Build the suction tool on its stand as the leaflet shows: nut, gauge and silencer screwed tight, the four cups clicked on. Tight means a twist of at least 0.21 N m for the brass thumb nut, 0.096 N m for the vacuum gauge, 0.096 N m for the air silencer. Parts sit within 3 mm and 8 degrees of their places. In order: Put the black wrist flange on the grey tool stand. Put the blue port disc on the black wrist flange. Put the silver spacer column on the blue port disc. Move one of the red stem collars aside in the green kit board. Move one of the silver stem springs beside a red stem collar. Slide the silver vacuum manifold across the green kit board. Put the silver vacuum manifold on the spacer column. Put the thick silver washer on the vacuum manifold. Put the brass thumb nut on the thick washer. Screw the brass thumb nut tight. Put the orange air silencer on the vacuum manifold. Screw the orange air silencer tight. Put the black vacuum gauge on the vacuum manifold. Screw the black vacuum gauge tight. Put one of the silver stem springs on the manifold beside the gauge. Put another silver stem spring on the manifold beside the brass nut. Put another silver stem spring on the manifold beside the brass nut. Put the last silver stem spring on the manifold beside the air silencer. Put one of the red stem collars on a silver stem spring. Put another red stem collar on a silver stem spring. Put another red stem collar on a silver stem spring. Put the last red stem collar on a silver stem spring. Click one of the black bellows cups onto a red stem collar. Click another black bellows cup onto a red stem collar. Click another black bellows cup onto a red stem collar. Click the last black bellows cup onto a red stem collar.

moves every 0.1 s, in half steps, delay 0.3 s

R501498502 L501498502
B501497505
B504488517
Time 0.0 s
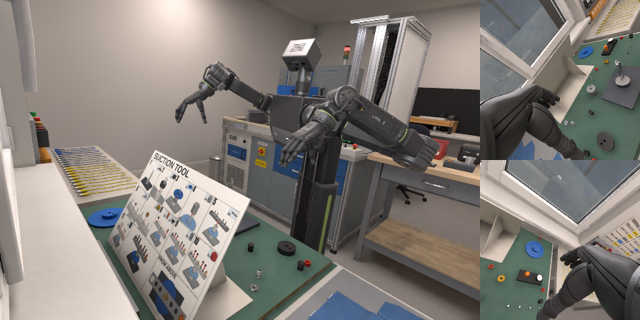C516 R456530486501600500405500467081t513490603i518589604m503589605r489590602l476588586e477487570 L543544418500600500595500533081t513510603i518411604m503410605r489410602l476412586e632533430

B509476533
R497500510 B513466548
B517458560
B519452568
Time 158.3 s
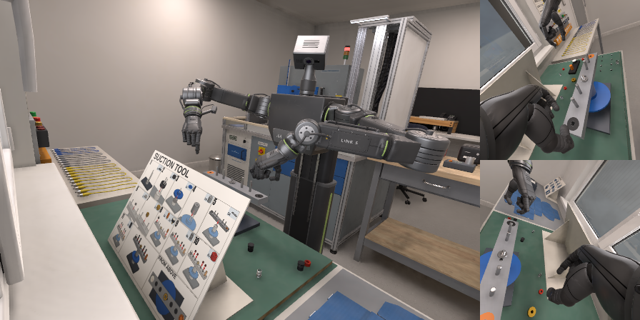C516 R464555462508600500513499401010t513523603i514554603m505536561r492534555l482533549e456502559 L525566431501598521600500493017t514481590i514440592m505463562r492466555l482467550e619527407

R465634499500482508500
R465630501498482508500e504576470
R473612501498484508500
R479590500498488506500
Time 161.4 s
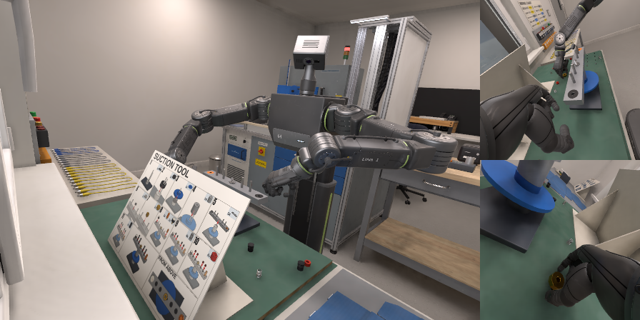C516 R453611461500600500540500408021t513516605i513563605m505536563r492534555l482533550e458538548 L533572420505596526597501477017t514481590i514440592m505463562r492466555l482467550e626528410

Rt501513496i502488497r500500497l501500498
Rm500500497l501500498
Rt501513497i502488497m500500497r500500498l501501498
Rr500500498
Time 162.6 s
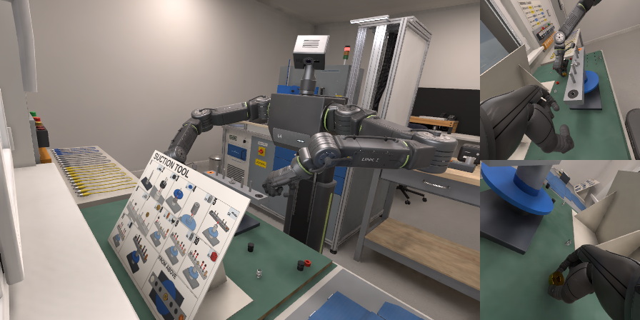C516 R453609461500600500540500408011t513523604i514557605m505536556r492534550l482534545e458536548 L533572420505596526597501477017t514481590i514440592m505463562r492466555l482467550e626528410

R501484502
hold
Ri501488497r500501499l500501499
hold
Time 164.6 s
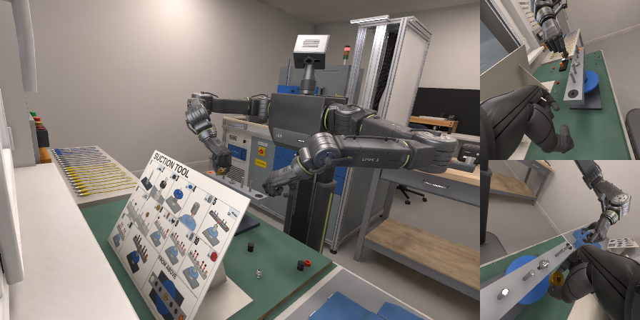C516 R487567456500600504587502450012t513523604i513557605m505537553r492535547l482535542e458517538 L533572420505596526597501477017t514481590i514440592m505463562r492466555l482467550e626527410

R505508504
hold
R501500504
hold
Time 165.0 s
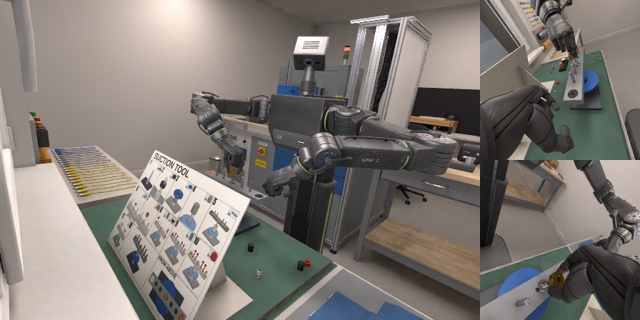C516 R498567457500600501593500464012t513523604i513557605m505537553r492535547l482535542e459517535 L533572420505596526597501477017t514481590i514440592m505463562r492466555l482467550e626529409

hold
R501502504
R501506504
R500508506
R500508506
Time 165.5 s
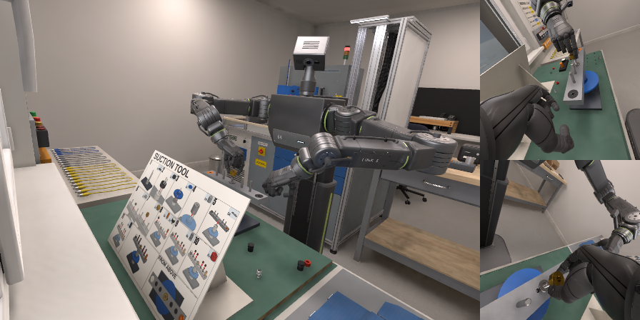C516 R498568457500600501593500464012t513523604i513557605m505537553r492535547l482535542e459517535 L533572420505596526597501477017t514481590i514440592m505463562r492466555l482467550e626529409

R500506506
R501506504
R501506504
R501506504
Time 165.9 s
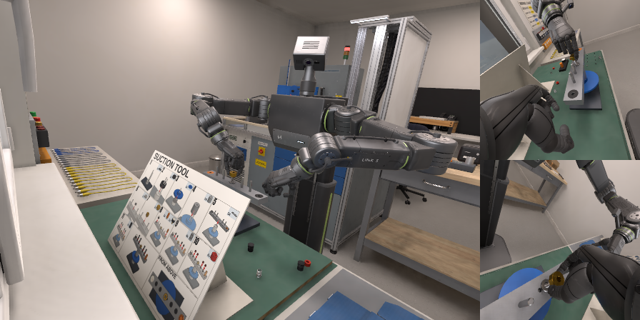C516 R498569458500600501593500464012t513523604i513557605m505537553r492535547l482535542e458518536 L533572420505596526597501477017t514481590i514440592m505463562r492466555l482467550e626529409

R501506504
hold
hold
R499504502
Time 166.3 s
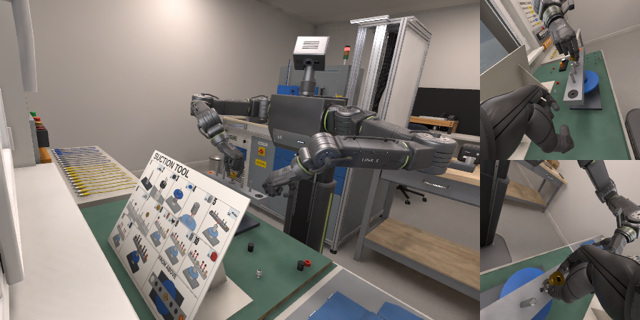C516 R499570458500600501593500464012t513523604i513557605m505537553r492535547l482535542e458519536 L533572420505596526597501477017t514481590i514440592m505463562r492466555l482467550e626529409

hold
hold
hold
hold
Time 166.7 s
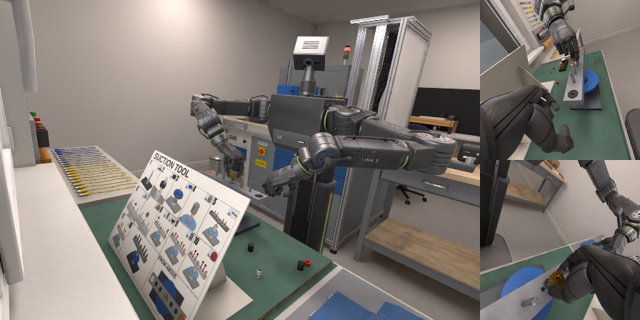C516 R498570458500600501593500464012t513523604i513557605m505537553r492535547l482535542e458519536 L533572420505596526597501477017t514481590i514440592m505463562r492466555l482467550e626529409

R503504503
R503508503
R501512502
R501512502500506500500
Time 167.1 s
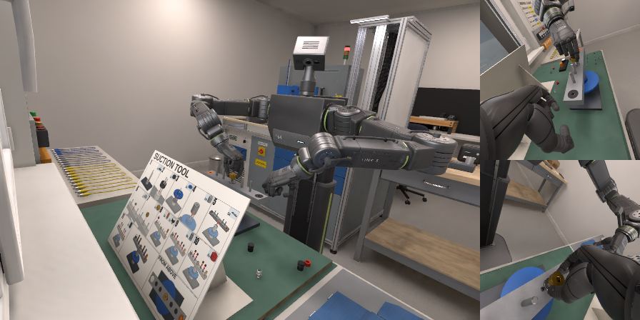C516 R498571458500600501593500464012t513522605i513557605m505537553r492535547l482535542e458519536 L533572420505596526597501477017t514481590i514440592m505463562r492466555l482467550e626529409

R501510502500540500500
R501504502499578502500e486468542
R501500502499608502500 Le498496499
R503500505498620499500t503514496r499501500e493426540
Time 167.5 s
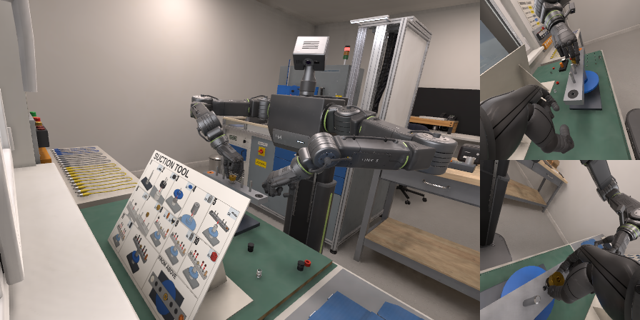C516 R498573458500600501593500462012t512522605i513556605m505537553r492535547l482535542e458520536 L533572420505596526597501477017t514481590i514440592m505463562r492466555l482467550e626529409

R503500505499620498500e500438523
R503500505497618497500
R503500503496620499500
R501500502496624501500
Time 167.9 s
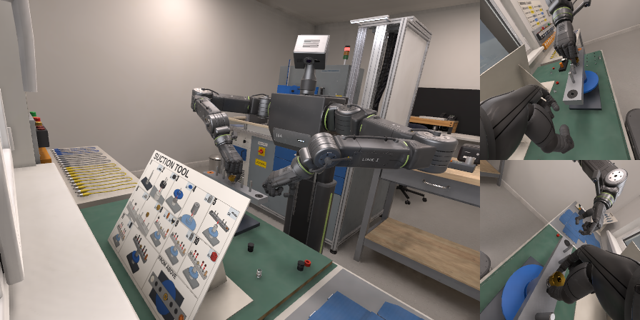C516 R498573458499600502557502418012t512523604i513556605m505537553r492536547l482535542e457513542 L533572420505596526597501477017t514481590i514440592m505463562r492466555l482467550e626528410

R501498502496628501500
R501498502496630501500t505511497e526496420
R501500502498630501500e548448395
R501500502498630501500e573406379
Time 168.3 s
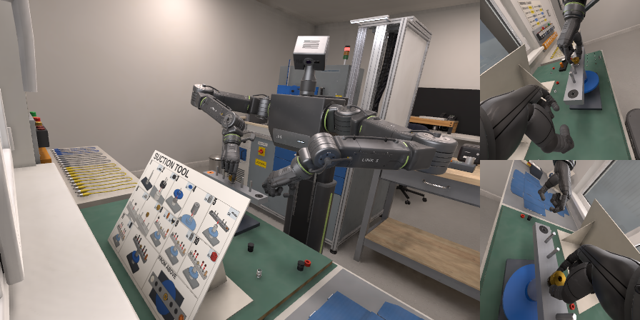C516 R498573459500600502494502400011t511524604i513558605m505537553r491536547l482535542e457509542 L533572420505596526597501477017t514481590i514440592m505463562r492466555l482467550e626528409

R501498504499602504500e571412399
R501498504499562504500t502510497
hold
hold
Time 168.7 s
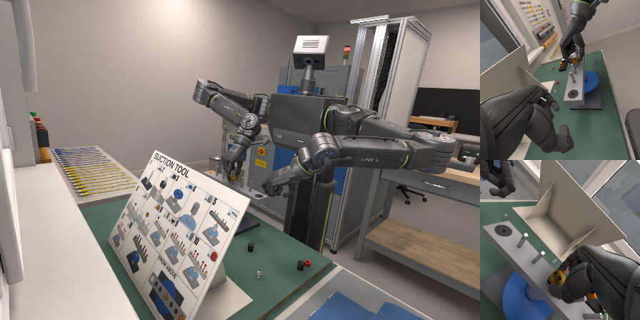C516 R498573459502600500429501429011t513524604i513559605m505537553r491536547l482535542e463504528 L532572420505596526597501477017t514481590i514440592m505463562r492466555l482467550e626528409

hold
hold
Rt501506499i501491498
Rt500501500i500498500
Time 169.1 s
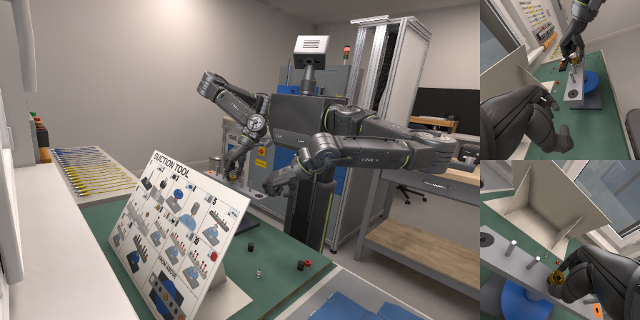C516 R498573459500600499418500443011t514524604i513559605m505537553r491536547l482535542e469497521 L533572420505596526597501477017t514481590i514440592m505463562r492466555l482467550e626528409

Rt500499500i500501500
Rt500499500i500501500
Rt500498500i500501500
Rt500497500i500502500
Rt500496500i500503500
hold
Rt500497500i500500499m500499503r500500501l500499501
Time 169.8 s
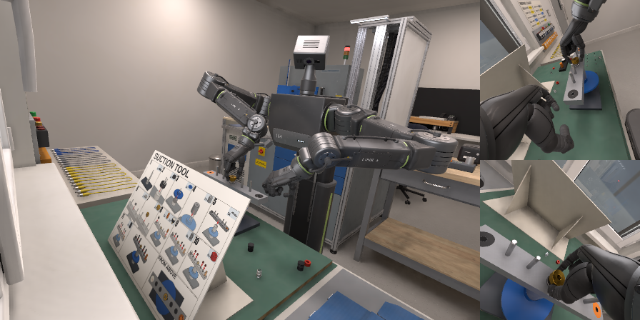C516 R498573459500600500418500443014t514523604i513562606m505537553r491536547l482535542e469497520 L533572420505596526597501477017t514481590i514440592m505463562r492466555l482467550e626528409

Rt500497500m500499506r500500503l500498504
Rt499497500i500499500m500499506r500499503l500499503
Rm500500505r500498505l501499505
R499498502500488500500m500500504r500499503l501500503e503484505
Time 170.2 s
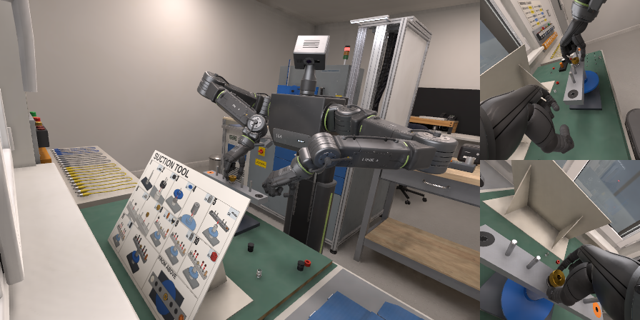C516 R498573459500600500418500443019t513519604i513564605m505537553r491536547l481535542e469497520 L533572420505596526597501477017t514481590i514440592m505463562r492466555l482467550e626528409

R499498502500446500500r500500503e491470533
R499498502500404500500r500500502l500500501
R499498504500372500500l500500501
R498498506500360500500l500500501e463488589
